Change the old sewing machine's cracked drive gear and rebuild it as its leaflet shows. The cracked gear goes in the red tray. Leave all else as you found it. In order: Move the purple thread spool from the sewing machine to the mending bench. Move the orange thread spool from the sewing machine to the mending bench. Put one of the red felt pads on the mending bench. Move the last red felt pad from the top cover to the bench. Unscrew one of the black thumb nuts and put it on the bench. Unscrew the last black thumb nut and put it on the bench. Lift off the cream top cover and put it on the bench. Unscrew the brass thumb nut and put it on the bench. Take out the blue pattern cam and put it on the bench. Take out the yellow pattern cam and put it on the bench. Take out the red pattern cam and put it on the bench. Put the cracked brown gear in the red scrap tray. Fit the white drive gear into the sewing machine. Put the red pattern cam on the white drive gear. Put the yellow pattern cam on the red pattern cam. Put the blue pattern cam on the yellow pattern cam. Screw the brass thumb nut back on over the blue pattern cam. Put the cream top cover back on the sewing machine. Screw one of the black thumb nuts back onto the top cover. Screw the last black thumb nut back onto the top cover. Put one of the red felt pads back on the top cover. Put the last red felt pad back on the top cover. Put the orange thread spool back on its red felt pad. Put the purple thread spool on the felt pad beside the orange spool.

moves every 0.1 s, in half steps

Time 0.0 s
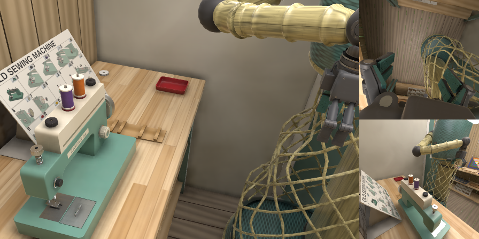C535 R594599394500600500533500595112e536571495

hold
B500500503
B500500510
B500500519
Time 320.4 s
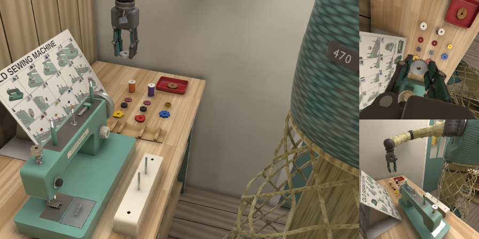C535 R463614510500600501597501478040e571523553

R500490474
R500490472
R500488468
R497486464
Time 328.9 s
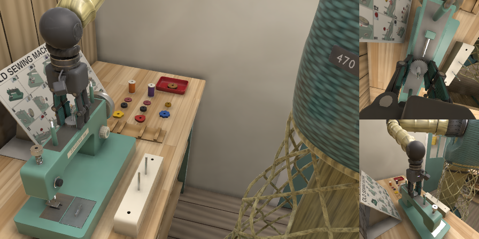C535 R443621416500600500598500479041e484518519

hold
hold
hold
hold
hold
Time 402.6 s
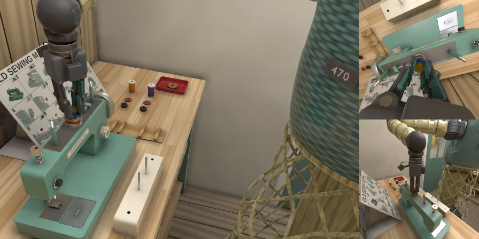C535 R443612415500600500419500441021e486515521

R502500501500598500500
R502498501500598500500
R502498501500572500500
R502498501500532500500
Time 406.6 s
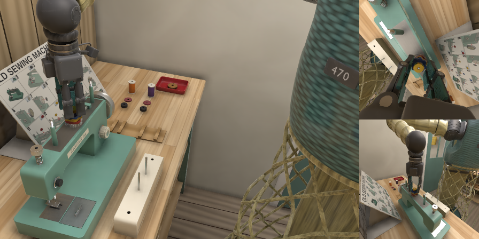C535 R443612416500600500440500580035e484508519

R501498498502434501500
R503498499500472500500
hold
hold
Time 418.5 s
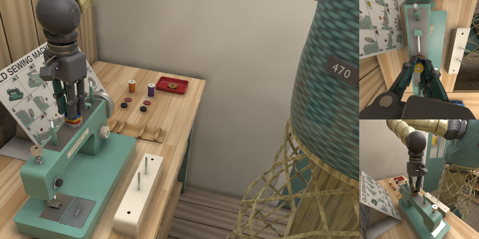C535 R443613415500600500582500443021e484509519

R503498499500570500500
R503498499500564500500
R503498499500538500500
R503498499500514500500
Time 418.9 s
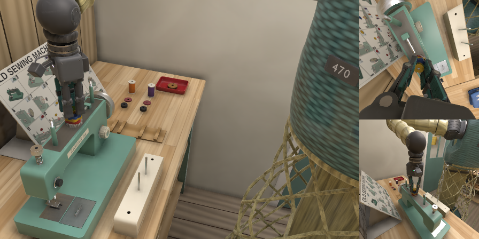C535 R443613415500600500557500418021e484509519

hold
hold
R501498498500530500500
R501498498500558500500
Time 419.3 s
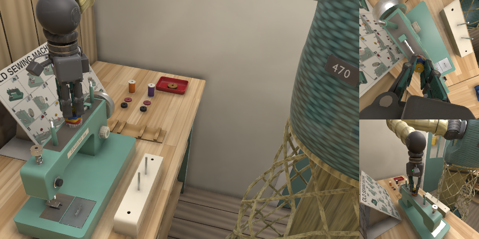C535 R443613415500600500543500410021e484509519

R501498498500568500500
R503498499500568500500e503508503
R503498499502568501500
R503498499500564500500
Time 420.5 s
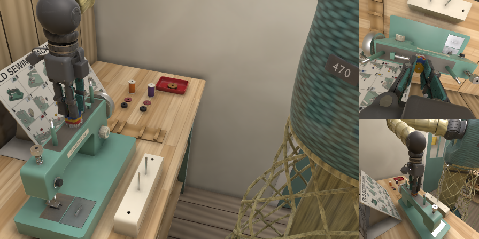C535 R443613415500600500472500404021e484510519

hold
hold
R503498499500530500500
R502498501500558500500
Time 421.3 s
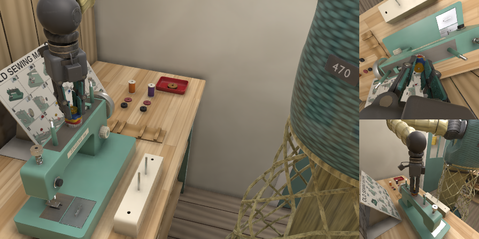C535 R443613415500600500418500443022e484510519

R501498498500540500500
R501498498500514500500
hold
hold
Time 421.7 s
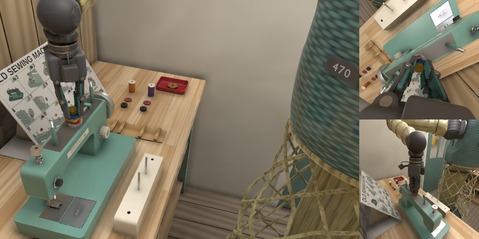C535 R443613415500600500412500453021e484510519

R501498498500512500500
R501498498500522500500
R501498498500516500500
hold
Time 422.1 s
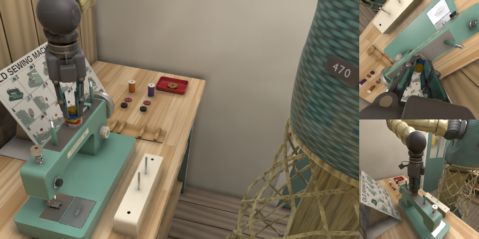C535 R443613415500600500408500462021e484510519

R501498498500504500500
hold
hold
R503498499500522500500e503508503
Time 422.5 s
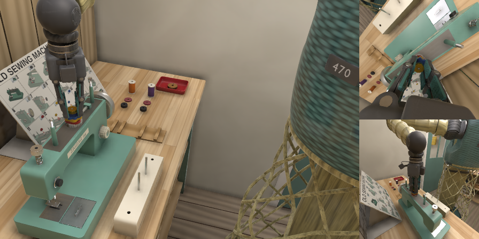C535 R443613415500600500407500464021e484510519

R503498499500542500500
R503498499500548500500
R503498499500546500500
R503498499500530500500
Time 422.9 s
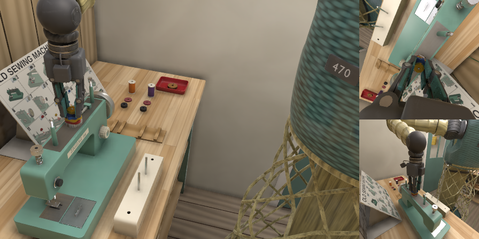C535 R443613415500600500400500495023e484511520

R503498499500514500500
hold
hold
R503498499500502500517
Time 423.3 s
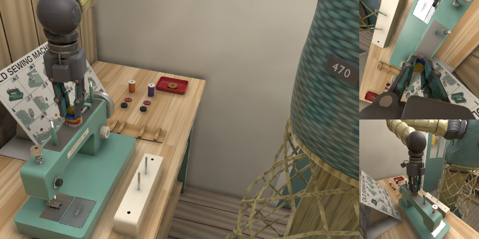C535 R443613415500600500400500498022e484511520

hold
hold
hold
hold
hold
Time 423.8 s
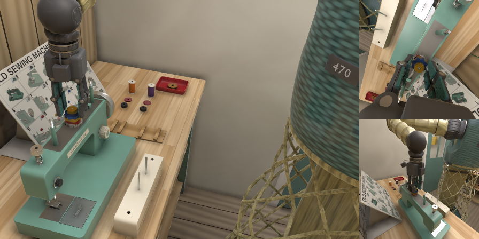C535 R444613415500600500400500498040e485511520

R501482498500488500500e498482499
R501464498500474500503
R501458498500466500500
R503462499500466500504
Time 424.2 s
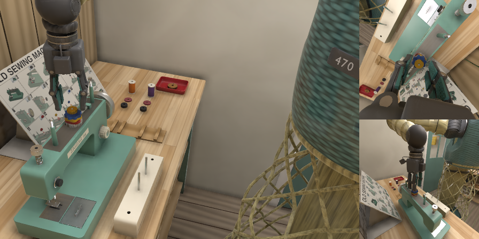C535 R444607415500600500402500482043e486509521

R503460497500466500500
R505464498501464498500
R510472496500464500500
R516482493502466501504
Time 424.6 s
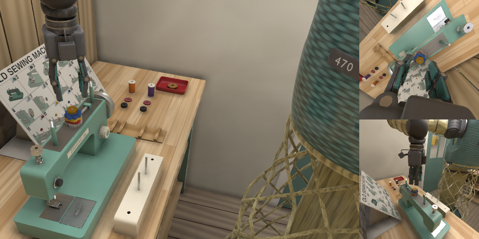C535 R445599415500600500410500456044e488508522

R520488493502466501500
R521492491500464500500
R523496492500464500500
R523498490501466498504
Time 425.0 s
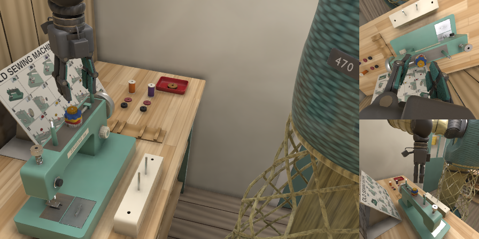C535 R449597413499600500426500433048e488508523

R523500490501466498500
R526500489500464500500
R528500489500464500500
R528500489500466500504
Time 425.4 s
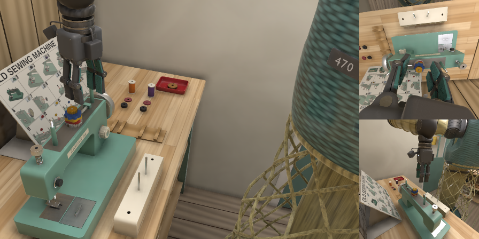C535 R455597411500600500446500416052e488507522

R526500489500466500500
R524500488500466500500
R523502490500466500500
R525504491501464498504
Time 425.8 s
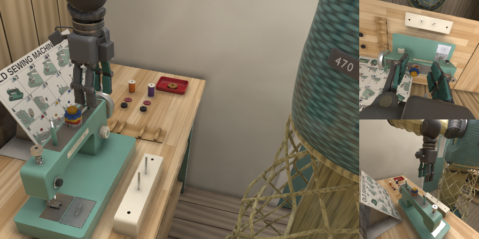C535 R460598409499600500471500404056e487507522

R523506490499464497500e497506497
R521508489498466499500
R525512491500466500500
R525514491500466500503
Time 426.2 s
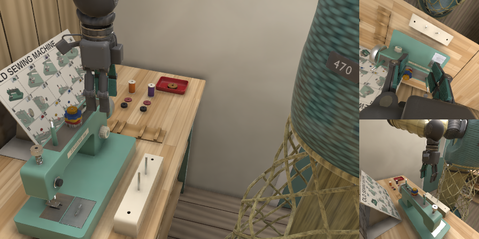C535 R465600407500600500498500400060e486507520

R525520491500464500500
R526522489500464500500
R521524489500466500500
R519526490500466500503
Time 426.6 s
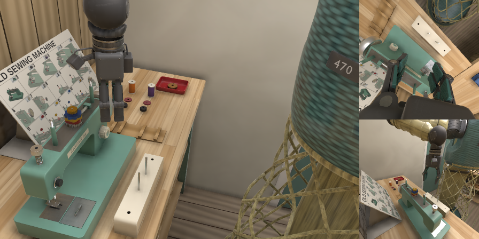C535 R471605405500600500525500403063e483506517

R519526490500466500500
R521526491500466500500
R523526492500464500500
R523528490498464499504
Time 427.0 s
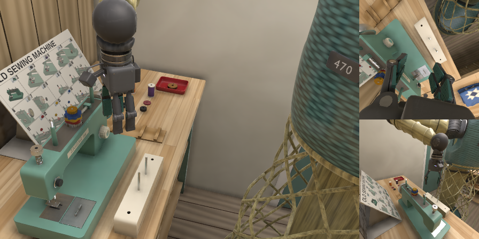C535 R475611403500600501550501413066e479506513

R523528490498466499500e483506483
R521526489500466500500
R521526489500464500500
R521528489500464500503
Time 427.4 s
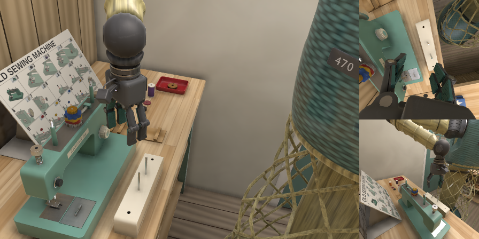C535 R480617401500600500572500430070e474506508

R521526489500466500500
R521526491500466500500
R523526492498466499500
R521526491498466499504e483508478
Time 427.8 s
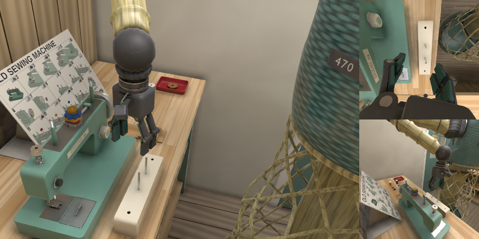C535 R485623399500600500588500452073e469506502

R519526490500464500500
R519528490500466500500
R516534493500474500500
R513540494500484500500
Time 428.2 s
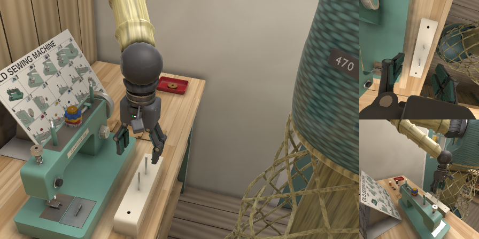C535 R488630398500600500597500475077e464507495

R508546497500492500500
R504552500
R503554499e490534483
R500554500
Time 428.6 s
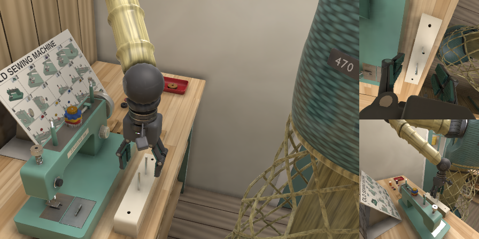C535 R489642397500600501598500478077e459513489

R502552501
R502548501
R502542501
R503530499
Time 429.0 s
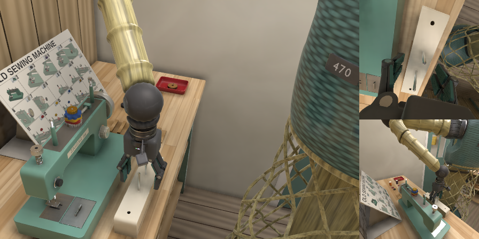C535 R490653397500600501598500478077e457519484

R500516500
hold
hold
hold
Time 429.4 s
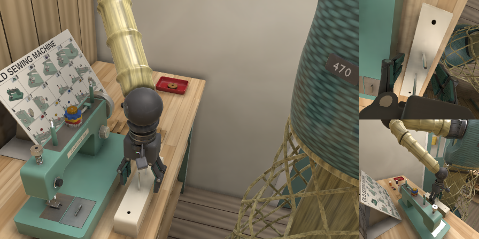C535 R490655398500600500598500478077e456520484

R503506499500500500503e497498492
R500514500500500500496
R500518500
R501518498498500499495
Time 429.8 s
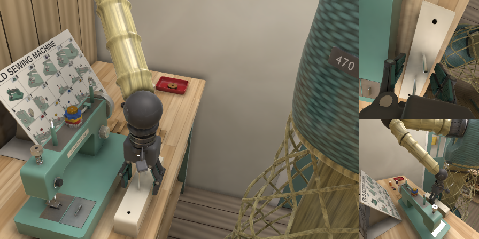C535 R490658398500600501598500478074e455521482

R501514498
R500512500
R500506500
R501502498
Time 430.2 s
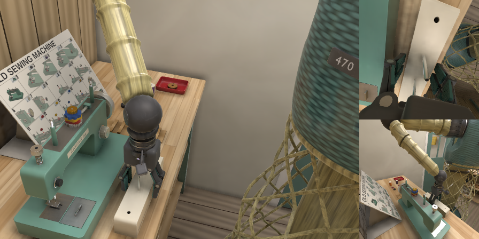C535 R490660398501600500598499478072e455523481

R501500498499500502475
hold
hold
hold
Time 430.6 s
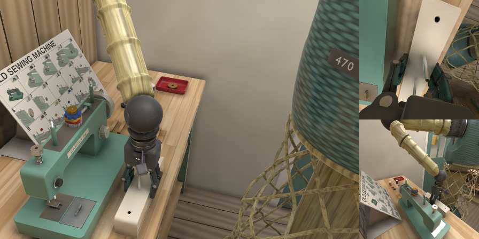C535 R490660398500600499598500478058e455523481

hold
hold
R500490500
R500478500
R501464498
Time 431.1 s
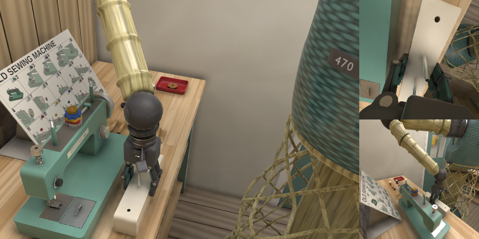C535 R489657398500600499598500478058e456522482

R503452497
R501446496
R499446497
R498446499
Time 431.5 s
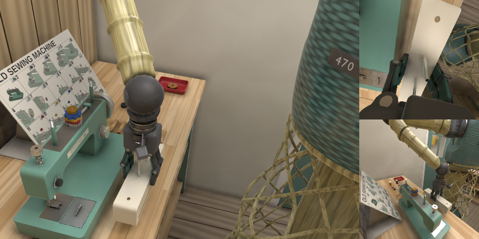C535 R489646397500600499598500478058e458515486

R499446502e516472526
R497446503
R491446505
R487440506
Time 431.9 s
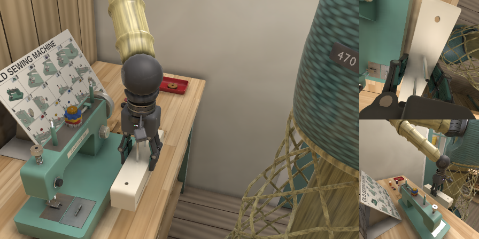C535 R488634398500600499598500478058e462508493

R480432507e533468541
R477430510
R474430511
R470430512e542478547
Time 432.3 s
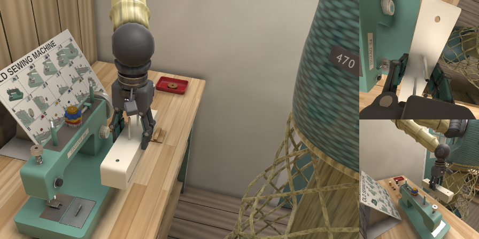C535 R482619401500600499598500478058e470501503

R468430511
R468430511
R470430512
R469432513
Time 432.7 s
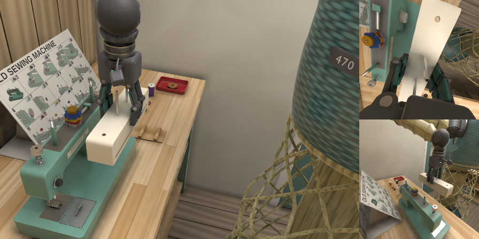C535 R475604404500600499598500478058e479499513

R466436515e534504533
R464442516
R461452517
R457468517
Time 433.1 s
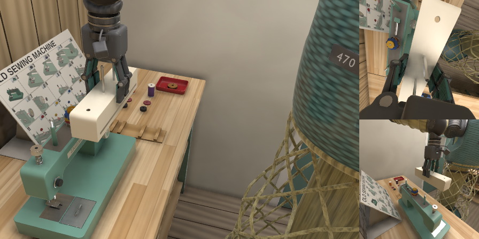C535 R467592407500600499598500478058e487500521

R451482520
R451490521
R453494522502500501500e512514509
R453496522
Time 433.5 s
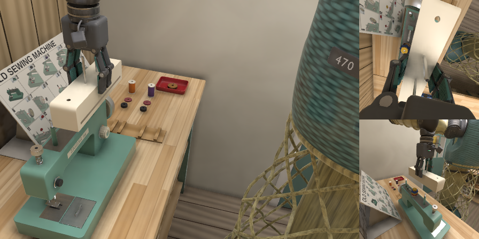C535 R456591412500600500598500479058e490502524

R455496521
R453496520
R458498518
R467498513
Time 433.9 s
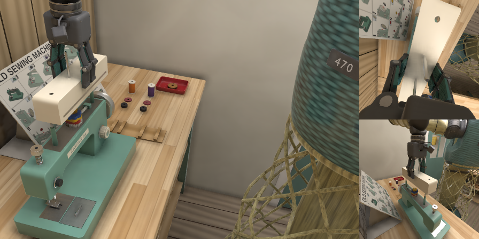C535 R446591417500600500598500479058e491504525

R478498506
R490496503
hold
hold
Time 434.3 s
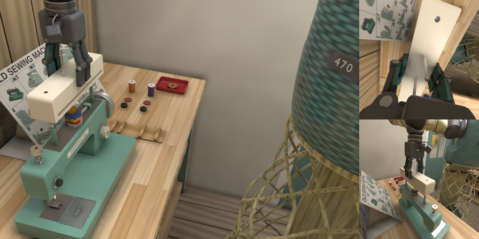C535 R444591418500600500598500478058e491503524

hold
R501504498e493484495
R499512497
R500518496
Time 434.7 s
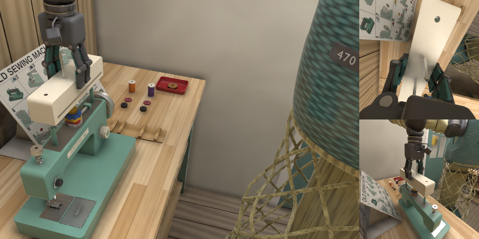C535 R444594417500600500598500479058e489501523

R503520499
R501518498
R501522498
R503522499
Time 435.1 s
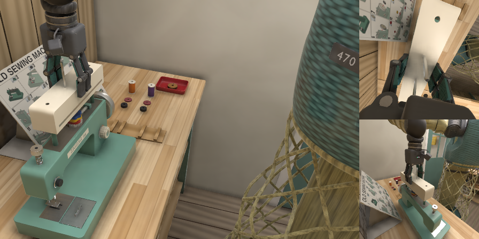C535 R444599417500600500598500478058e488501522

R503522499
R503522499
R503520499
R501520498
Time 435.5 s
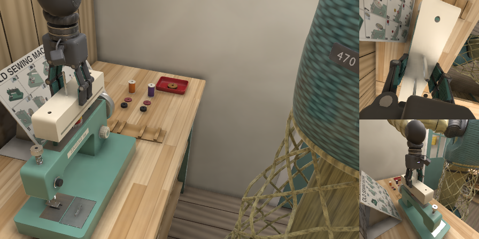C535 R444604417500600500598500478058e486501520

R500520500
R502518501
R503514499
R503508499
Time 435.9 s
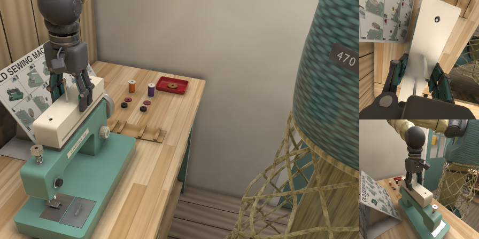C535 R444609417500600500598500479058e484501519

hold
hold
hold
R501500498
R501504498
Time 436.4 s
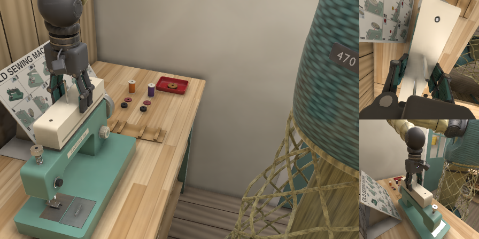C535 R444610417500600500598500479058e484501519

R503506499
R503508499
R503508499
R501506498
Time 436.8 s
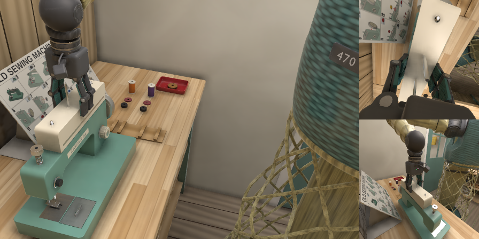C535 R444612417500600500598500478058e483501518

R500504500500502500500
R502504501
R502502501500500500500
hold
hold
